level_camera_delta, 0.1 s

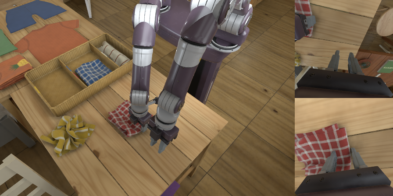R -37 809 462, -2 100 3, 69 4 -72, 47. L 35 685 306, -15 97 -20, 69 -4 -72, 30. Base. Camera 831, 0 79 61, 100 1 0

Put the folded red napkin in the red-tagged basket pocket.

R500505499500500500500 B500500500
